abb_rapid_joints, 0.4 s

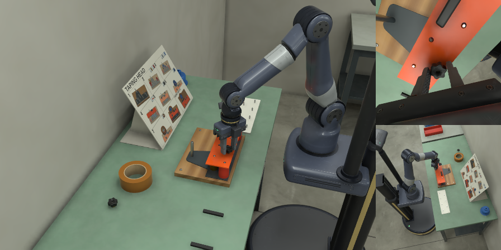R joints -36 25 99 1 56 -106, 374 233 106, 0 2 -100, -62 -78 -1, 36. Torso joints 502. Base. Camera 167 1325 997, 26 -77 -58, -95 -31 -1
MoveAbsJ [-36.1,24.6,98.9,0.9,55.9,-106.0], vmax, fine, tool0;
g_MoveTo 35.7;
Set_torso [501.5];
Set_base [0.0,0.0,0.0];

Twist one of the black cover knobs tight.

MoveAbsJ [-36.2,24.7,98.7,0.6,56.3,-139.4], vmax, fine, tool0;
Set_base [0.1,0.1,0.0];
